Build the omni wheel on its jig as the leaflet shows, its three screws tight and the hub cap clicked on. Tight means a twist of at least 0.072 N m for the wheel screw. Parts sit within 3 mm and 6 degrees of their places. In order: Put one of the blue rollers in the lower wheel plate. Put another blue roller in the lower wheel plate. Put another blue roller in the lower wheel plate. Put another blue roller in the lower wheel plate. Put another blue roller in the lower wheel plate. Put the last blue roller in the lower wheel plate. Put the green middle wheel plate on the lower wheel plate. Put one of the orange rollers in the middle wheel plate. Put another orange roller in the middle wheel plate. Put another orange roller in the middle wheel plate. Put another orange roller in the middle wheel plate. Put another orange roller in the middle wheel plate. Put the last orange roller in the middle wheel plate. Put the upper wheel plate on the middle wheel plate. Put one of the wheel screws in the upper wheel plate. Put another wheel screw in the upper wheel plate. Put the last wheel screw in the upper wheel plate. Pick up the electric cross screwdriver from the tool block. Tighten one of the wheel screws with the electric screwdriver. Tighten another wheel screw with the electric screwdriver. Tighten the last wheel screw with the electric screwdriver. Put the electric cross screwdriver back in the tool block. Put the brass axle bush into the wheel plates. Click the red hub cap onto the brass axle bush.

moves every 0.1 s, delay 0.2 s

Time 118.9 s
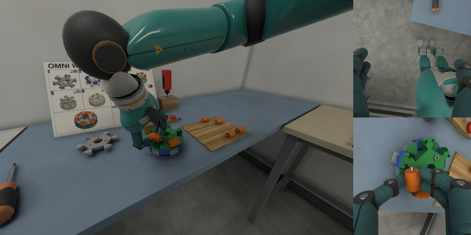C525 R484548319513588547549453574017t500483645i512517646m488517646e540480327 L413454237500600500577500564126t500575645i512426647m488426647e398423169 E460526

R501503500
R501502500
R500502500498500497500
R499502500497500494500
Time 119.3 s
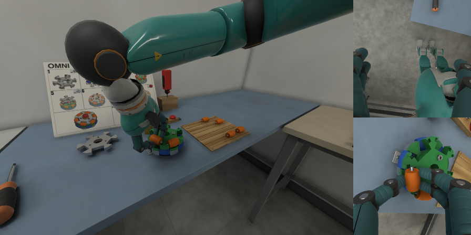C525 R484550319513588546549454574017t500483645i512517646m488517646e540481327 L413454237500600500577500564126t500575645i512426647m488426647e398423169 E460526

R498503500496500493500
R498504501496500493500e489495498
R498503501497500495500e490492499
R499502500
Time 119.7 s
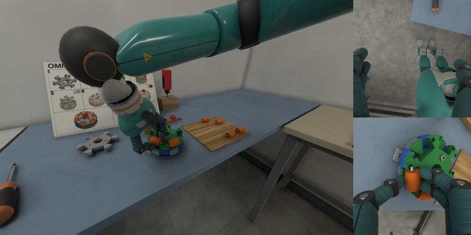C525 R484551319521588542545453576017t500483645i512517646m488517646e538482326 L413454237500600500577500564126t500575645i512426647m488426647e398423169 E460526

R500501500499500499500t500507498e497496499
hold
Rm500493498
hold
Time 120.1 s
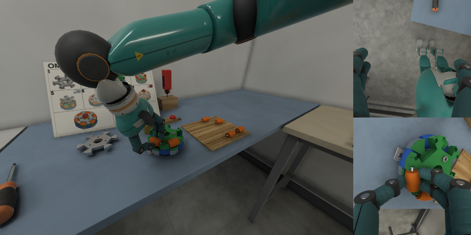C525 R484551319524588540543453577014t500485645i512516646m488516646e535479326 L413454237500600500577500564126t500575645i512426647m488426647e398424169 E460526

Rt500507497i500495499m500495498
R501501500t500503499i500498500m500498499
Rt500500499i500500499m500500499
Rt500499500i500501500m500501500
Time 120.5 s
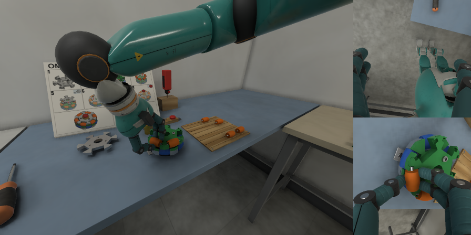C525 R484552319524588540543453577017t500483645i512517646m488517646e534479326 L413454237500600500577500564126t500575645i512426647m488426647e398423169 E460526

Rt500498500i500502500m500502500
Rt500498500i500503500m500503500
hold
Ri500502500m500501500
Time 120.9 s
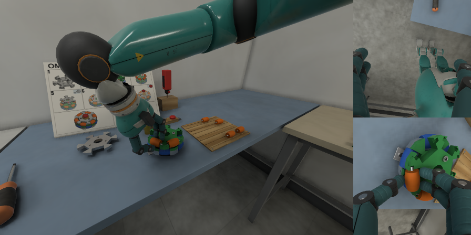C525 R484552319524588540543453577022t500480646i512519646m488519646e535479326 L413454237500600500577500564126t500575645i512426647m488426647e398423169 E460526

R499498499t500498499
R497487495t500498500m500501501
R497475492500501500500i500501501e494480500
R509466500499510501500e507470504
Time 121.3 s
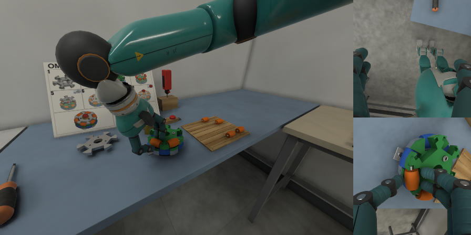C525 R484551318524588540544453577025t500478645i512521646m488521646e535479326 L413454237500600500577500564126t500575645i512426647m488426647e398423169 E460526

R526465510496521503500t500499500e526465508
R540477519494529505500e543471510
R548492523494535506500e554485508
R551499524495538507500e560493504
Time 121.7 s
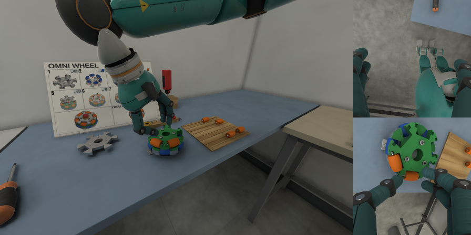C525 R491537320528591531561458568028t500477645i512522647m488522647e539467328 L413454237500600500577500564126t500575645i512426647m488426647e398423169 E460526

R551499524496538507500
R552500523497537508500
R552499523499537509500
R553500523500537508500
